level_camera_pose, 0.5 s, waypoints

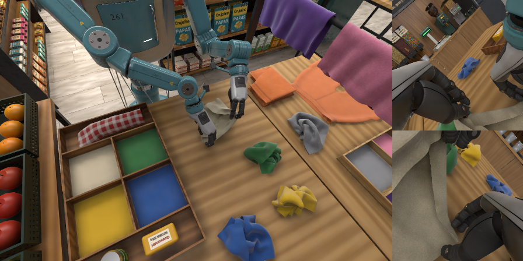R 61 613 358, 0 100 0, 58 0 -82, 34, tips 15 23 125, 21 71 126, 4 73 125. L 157 506 388, 3 94 -35, -7 35 93, 0, tips 15 -39 125, 23 -49 125, 3 -47 124. Base. Camera 1379, 3 85 53, 100 -4 0
R515653339500600500558500418034t500500500i500500500m500500500 L539627347503594465493535593000t500500500i500500500m500500500 B500500500

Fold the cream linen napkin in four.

R515653339500600500558500418015t500509500i500487500m500490500 Lt502480492i496515493m501504498
